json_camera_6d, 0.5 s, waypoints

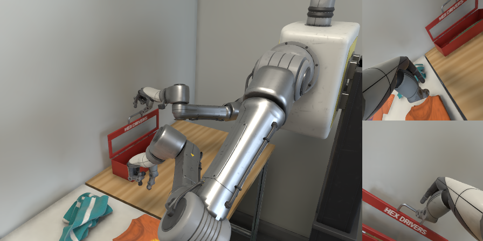R -189 -54 1325, -50 61 62, -68 -72 15, 10, tips 15 32 134, 16 69 135, 7 47 80, -11 43 71. L -122 211 987, -1 90 43, 85 23 -47, 9, tips 16 -33 134, 16 -69 135, 7 -47 80, -11 -44 71. Base. Camera 1570, 1 -91 -42
{"right": {"position": [-0.189, -0.054, 1.325], "rotation": [-0.537, 0.349, -0.768, -0.682, -0.715, 0.152], "gripper": 0.010, "thumb": [0.015, 0.032, 0.134], "index": [0.016, 0.069, 0.135], "middle": [0.007, 0.047, 0.080], "ring": [-0.011, 0.043, 0.071]}, "left": {"position": [-0.122, 0.211, 0.987], "rotation": [0.528, -0.360, 0.769, 0.849, 0.234, -0.473], "gripper": 0.009, "thumb": [0.016, -0.033, 0.134], "index": [0.016, -0.069, 0.135], "middle": [0.007, -0.047, 0.080], "ring": [-0.011, -0.044, 0.071]}, "base": [0.000, 0.000, 0.000]}

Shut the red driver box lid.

{"right": {"position": [-0.206, -0.025, 1.353], "rotation": [-0.531, 0.353, -0.770, -0.687, -0.712, 0.146], "gripper": 0.010, "thumb": [0.015, 0.032, 0.134], "index": [0.016, 0.070, 0.135], "middle": [0.007, 0.047, 0.080], "ring": [-0.011, 0.043, 0.071]}, "left": {"position": [-0.122, 0.211, 0.987], "rotation": [0.528, -0.360, 0.769, 0.849, 0.234, -0.473], "gripper": 0.009, "thumb": [0.016, -0.032, 0.134], "index": [0.016, -0.069, 0.135], "middle": [0.007, -0.047, 0.080], "ring": [-0.011, -0.044, 0.071]}, "base": [0.000, 0.000, 0.000]}
